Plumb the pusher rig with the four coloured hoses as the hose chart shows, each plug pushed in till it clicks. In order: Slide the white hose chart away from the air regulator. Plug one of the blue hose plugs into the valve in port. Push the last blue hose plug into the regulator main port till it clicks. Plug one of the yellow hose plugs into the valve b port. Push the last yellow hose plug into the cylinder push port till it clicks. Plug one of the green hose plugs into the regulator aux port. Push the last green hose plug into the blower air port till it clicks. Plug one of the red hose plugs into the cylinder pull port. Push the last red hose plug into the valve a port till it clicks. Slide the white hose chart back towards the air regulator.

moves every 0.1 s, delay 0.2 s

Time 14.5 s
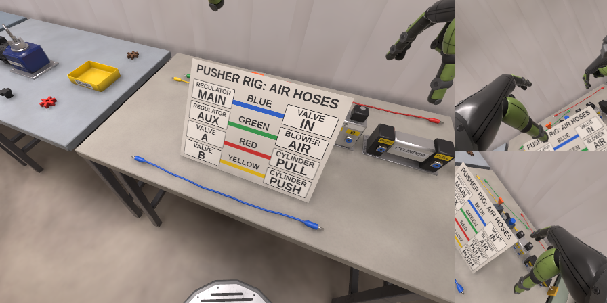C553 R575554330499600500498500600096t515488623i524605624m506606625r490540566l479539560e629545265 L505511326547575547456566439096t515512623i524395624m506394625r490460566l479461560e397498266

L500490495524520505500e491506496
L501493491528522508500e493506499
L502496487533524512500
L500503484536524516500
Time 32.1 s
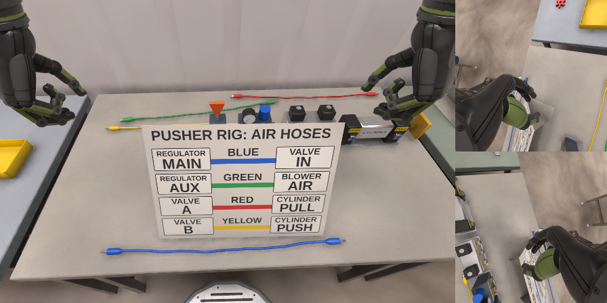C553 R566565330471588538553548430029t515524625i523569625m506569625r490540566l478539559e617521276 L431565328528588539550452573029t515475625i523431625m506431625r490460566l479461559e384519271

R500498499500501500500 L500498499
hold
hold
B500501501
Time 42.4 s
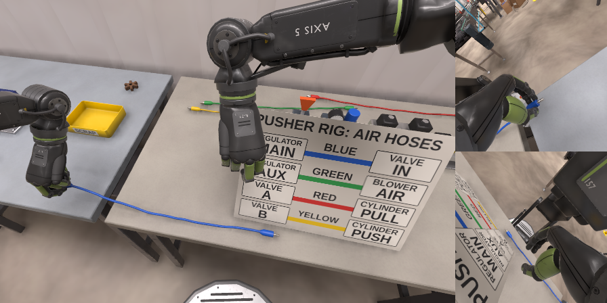C553 R503600315498599517513517402029t515524625i523569625m506569625r490540566l478539559e567524309 L385628324494599513525489596010t515464624i524439625m506439625r490457556l478458551e381546278

R462522490495508500500 L449493510502501503500
R463523491495508501500 L451493510502501503500
R466526491495508501500e471530505 L453493510502501502500
R471530492496507501500e480543505 L458494508502501502500
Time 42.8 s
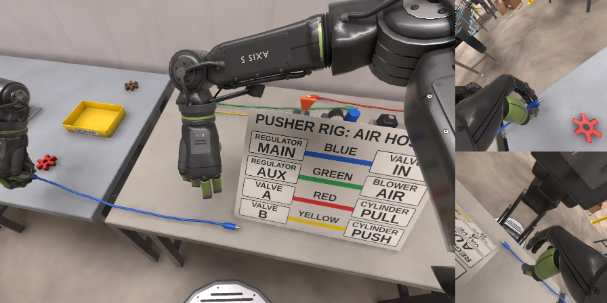C553 R488610311501600510501510401029t515524625i523569625m506569625r490540566l478539559e552534313 L365626328492599515527488595010t515464624i524439625m506439625r490457556l478458551e380547276

R477533494497506501500e484552504 L465495506
R484535496498504501500e488550500 L473495505501501502500e506509510
R490534497499503501500e492545497 L480496504
R495531497e494538496 L486497502
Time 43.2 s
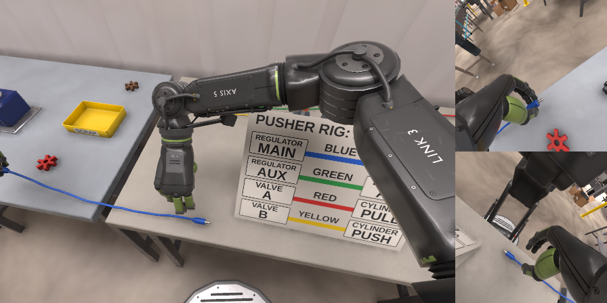C553 R477625308501600504492504400029t515524625i523569625m506569625r490540566l478539559e545554314 L348625332491598517529487595010t515464624i524439625m506439625r490457556l478458551e382550279

R498526498e496530495 L492497501
R500519499e496521496 L496499499
R501510499e497513497 L499498500
R502505499
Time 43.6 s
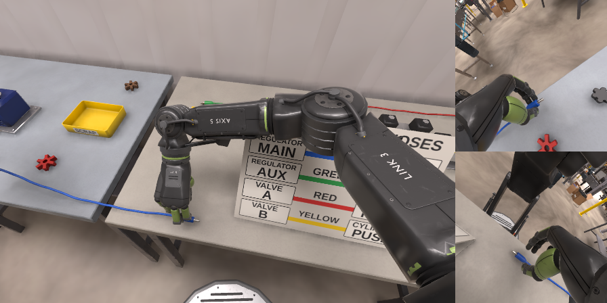C553 R475637308501600504491504400029t515524625i523569625m506569625r490540566l478539559e543567313 L343624333491598517529487595010t515464624i524439625m506439625r490457556l478458551e384551281

hold
hold
hold
L501498498
Lm499512495
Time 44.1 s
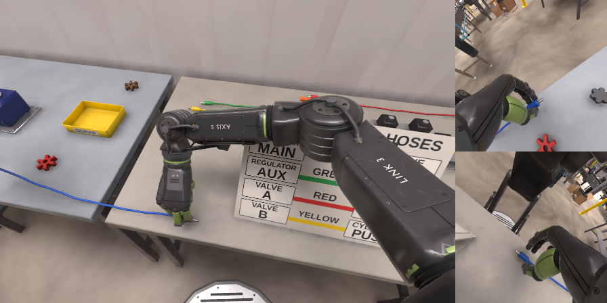C553 R476638308500600504491504400029t515524625i523569625m506569625r490540566l478539559e543569312 L343624333490598517529487595010t515464624i524439625m506439625r490457556l478458551e384552282

L503498497
hold
R501498499
hold
hold
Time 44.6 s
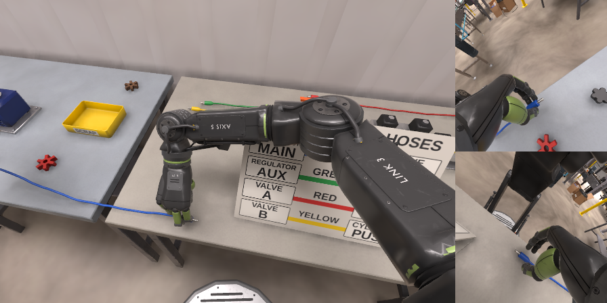C553 R476638308500600504491504400029t515524625i523569625m506569625r490540566l478539559e543569312 L343624333490598517529487595010t515464624i524439625m506440625r490457556l478458551e383551281

R501502498500501500500
R500506497500503500500e501510497
R500510496500505500500e501518496
R499513495500506500500e502522494
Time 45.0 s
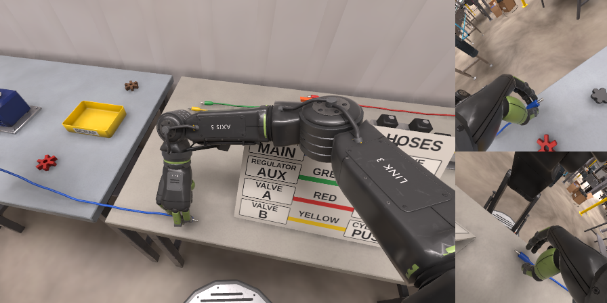C553 R475639307500600504489504401029t515524625i523569625m506569625r490540566l478539559e544571312 L343624333490598517529487595010t515464624i524439625m506440625r490457556l478458551e383551281

R499515494500506500500e503522493
R499514495500505501500e501518494
R500511497e499516494
R500508499e497512495
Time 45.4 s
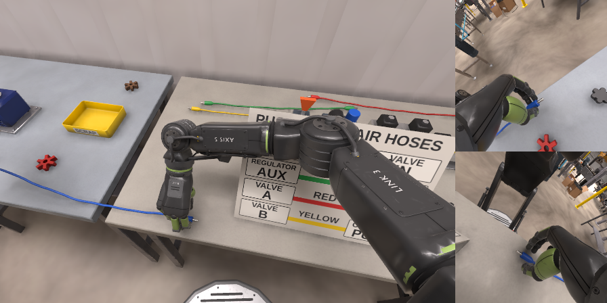C553 R474647305500600503480503402029t515524625i523569625m506569625r490540566l478539559e545580310 L343624333490598517529487595010t515464624i524439625m506440625r490457556l478458551e383551281

R501505499e497507497
R501502499
hold
hold
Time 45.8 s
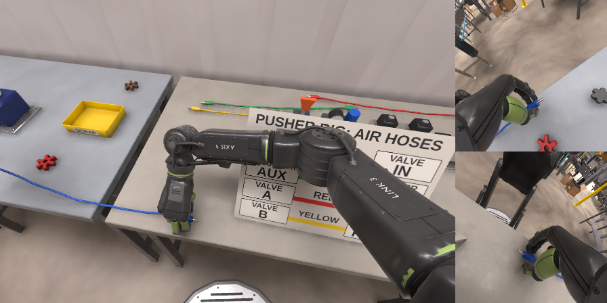C553 R474648305500600503480503402029t515524625i523568625m506569625r490540566l478539559e545583308 L343624333490598517529486595010t515464624i524439625m506440625r490457556l478458551e383551281

Rt500506500i500496501m500496501 L502498499
Ri500496500m500496500
Rt500506500i500495500m500495500 Lt502480493i498510497m500512494
Rt500505500i500493500m500494500
Rt500505500i500495500
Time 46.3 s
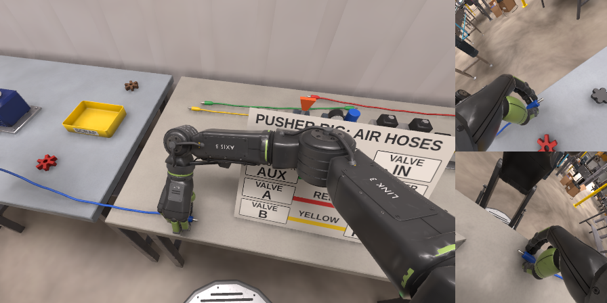C553 R474648305500600503480503402020t515530625i524566625m506565625r490540566l478539559e545583308 L343624333490598517529487595010t515464624i524439625m506440625r490457556l478458551e383551282

Rt500505500i500494500m500495500
R502502500t500501500i500493500m500499500
Ri500495499
Rt501510497m500496498r500500499
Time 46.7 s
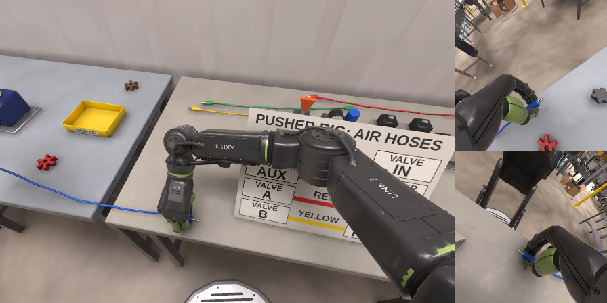C553 R474648305500600502480502402013t515532625i524560627m506561626r490540566l478539559e545583308 L344624333490598517529487595010t515465624i523440625m507440625r490457556l478458551e383551282

Rt502519493i498493496m500492496r500500497l501500497
Rt503525490i498491496m500489495
Rt502523491i498490496r500500497
Rt502521492i498489496r500500497l501500498
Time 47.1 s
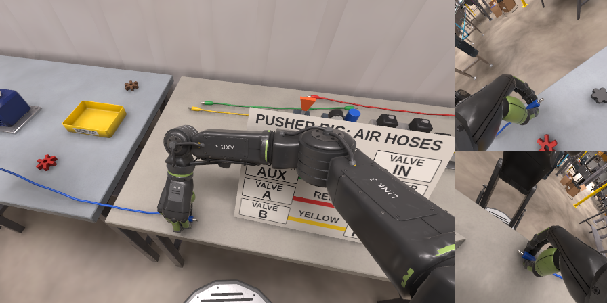C553 R474648305500600503480503402010t515535624i524560625m506560625r490540564l479539557e545583308 L344624333490598517529487595010t515465624i523440625m507440625r490457556l478458551e383551282

Rl501500498
Rr500500497l500500498
R501500500r500500497l500500498
R501497500501500499500 L501495498501500500500
R500491500502499499500r500501498l500501498 L502491498
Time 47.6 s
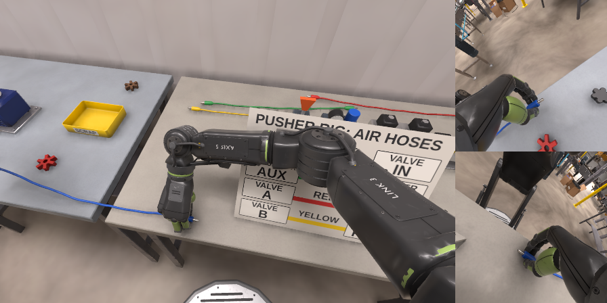C553 R474648305500600503480503402010t515535624i524560625m507560625r490540560l479539555e545583308 L344624333490598517529487595010t515465624i523440625m507440625r490457556l478458551e383551282

R499482499502498499500 L504486498502501500500
R498474499502497498500 L506481497502501500500
R500467499503496497500r500501498l500501499 L508475496503500500500
R503461501504495497500 L512471497503500500500
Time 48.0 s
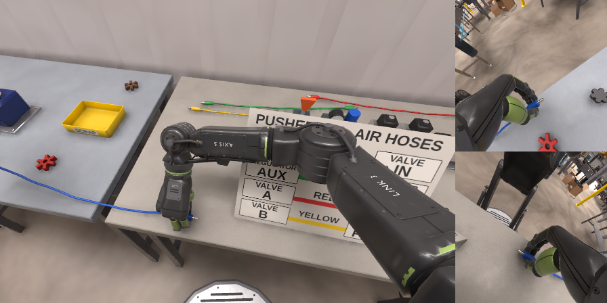C553 R474642305503600505483506402010t515535624i524560625m507560625r490540558l479540552e544579310 L345619332491598519530484594010t515465624i523440625m507440625r490457556l478458551e381548278

R509458503505494497500 L518469497504501500500
R516457504505494497500r499502499l500501499 L524468498504501500500
R524458506504494497500 L530469498504500500500
R530460508504494497500 L535470498504501500500
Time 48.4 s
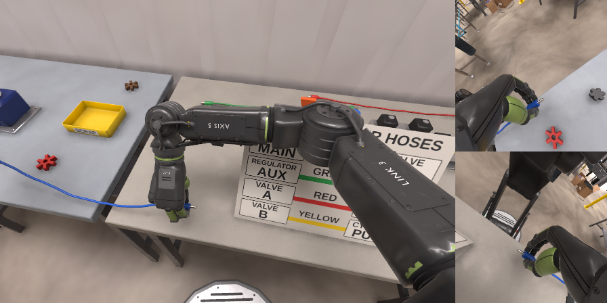C553 R476626307506599512491512401010t515535624i524560625m507560625r490541556l478541552e546567313 L350608332491596525531479593010t515465624i523440625m507440625r490457556l478458551e377542270

R536464509505494496500 L539472497504501500500
R540466510505494496500 L541473497503500500500
R543466510505493497500e530467501 L543474498503500500500e501496501
R542467510504493497500e530464498 L543475498504501500500e503489502
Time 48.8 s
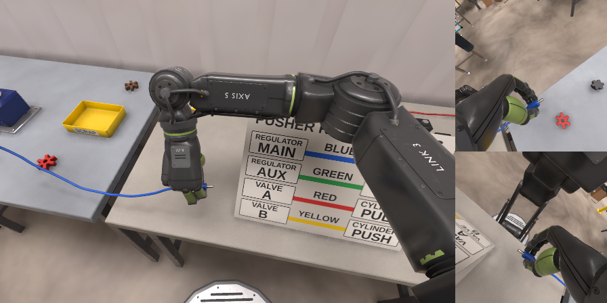C553 R492607312510597521502521402010t515535624i524560625m507560625r490543556l478542551e557556315 L368594331490595531532474591010t515465624i523440625m507440625r490457556l478458551e375538266

R542466511505494497500e529462495 L543474498504501499500
R543467510505494497500e529459491 L543473498504501499500
R543467510505494497500e529458487 L544474498504501499500
R542467510504494497500e529459483 L543475497503501500500e511481509
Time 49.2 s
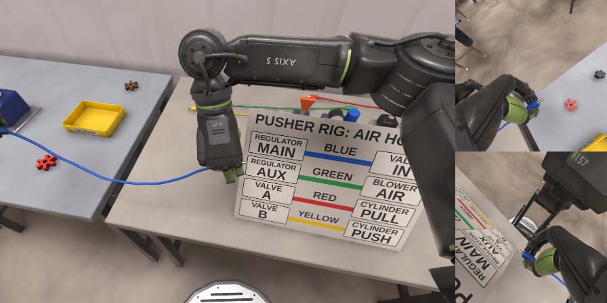C553 R508595317510595528511527404010t515535624i524560625m507560625r490543556l478542551e571539313 L384584331490593536533469589010t515465624i523440625m507440625r490457556l478458551e377534266

R542466510505494498500e528458478 L543474498503501500500i499509497m499512494e513476510
R543466510505494498500e527462475 L543473498504501500500e515473509
R543467510505493498500e524464473 L543474498504501499500e516475509
R542467510505493498500e523468471 L543474498504501499500e518477511
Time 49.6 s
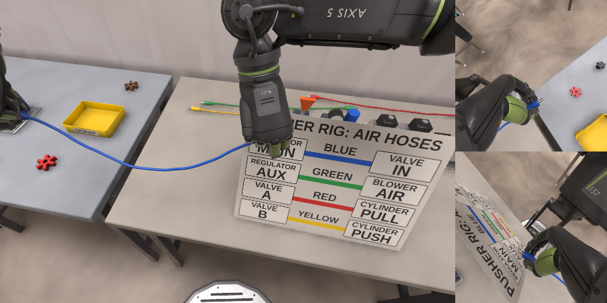C553 R526580322510593536521534408010t515535624i524560625m507560625r490543556l478542551e584521303 L402573331490590541534464587010t515465624i523440625m507440625r490457556l478458551e382524270

R541467509505494498500e521471470 L542474498503501500500e522473509
R541468510505494498500e519474468 L541475498503501500500e524473509
R539469510505494498500e518481472 L539476498504501500500e522478509
R535473508504495498500e514486476 L535478498503501500500e519483508
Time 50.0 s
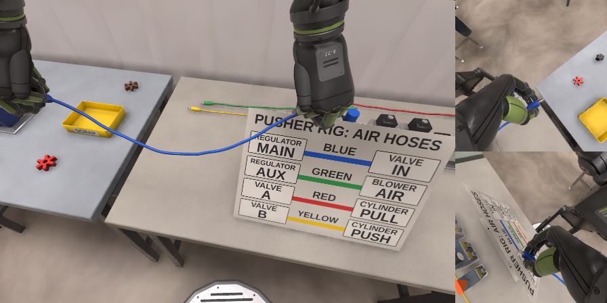C553 R544566328509589544531540414010t515535624i524560625m507560625r490543556l478542551e594508289 L421562330491588547536459584010t515465624i524440625m507440625r490457556l478458551e391512274

R528478506503496498500e511490481 L528483498502501499500e517486507
R521482505503496499500e510497487 L521487498502501499500e515486503
R514487503 L514490499502501500500e513487500
R509492501502499499500 L509493499e510490499
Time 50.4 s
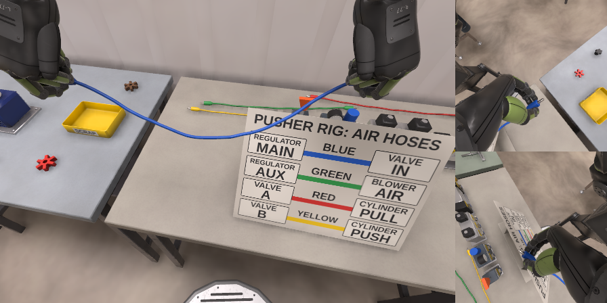C553 R558555332507586550539544419010t515535624i524560625m507560625r490543556l478542551e600504281 L434554330491586550537456582010t515465624i524440625m507440625r490457556l478458551e398505276

R504496500 L504496499
hold
R499499499
hold
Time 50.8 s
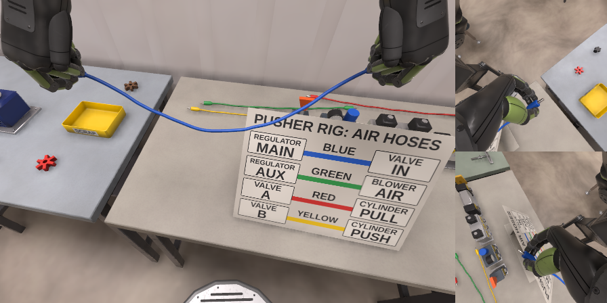C553 R562552333506585552540545421010t515535624i524560625m507560625r490543556l478542551e601504279 L438551330491585552537455581010t515465624i524440625m507440625r490457556l478458551e400502276

Ri499490497
L500499498
L500500498
R499499498
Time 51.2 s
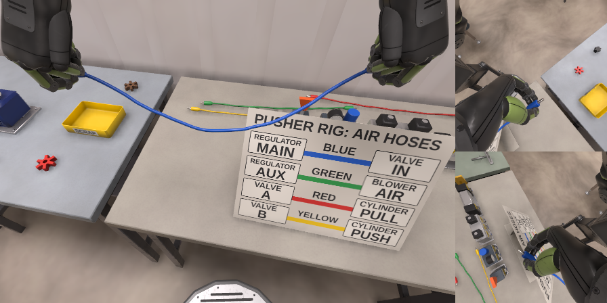C553 R562552333507585552540545420010t515535624i524560625m507560625r490543556l478542551e601504279 L438551330492585552537455581010t515465624i524440625m507440625r490457556l478458551e401502276

L499499499
L499499499
hold
hold
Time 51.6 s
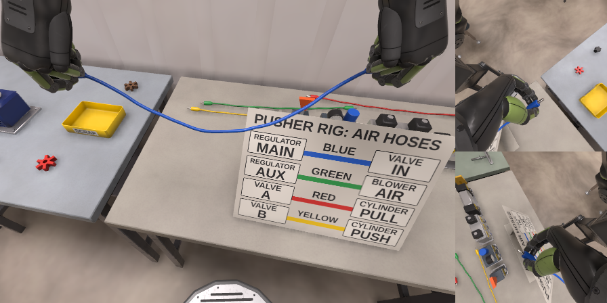C553 R562552333507585552540545420010t515535624i525560625m507560625r490543556l478542551e601504279 L438552330492585552537455581010t515465624i524440625m507440625r490457556l478458551e400503276

R500499499 B501498500
B504491498
B508480495
B512469493
B515460491
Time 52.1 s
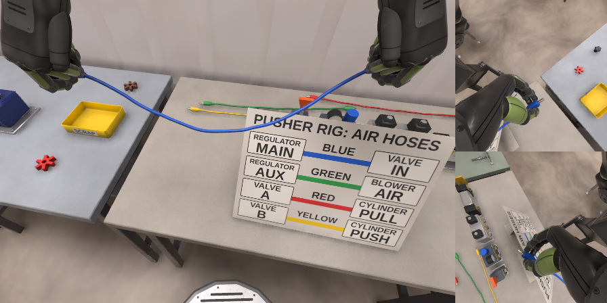C553 R562551333507585552541545421010t515535624i525560625m507560625r490543556l478542551e605504281 L438552330492585552537454581010t515465624i524440625m507440625r490457556l478458551e404503278

B518453489
B520447488
Rt503521492m498488495 B521444488
B522443488
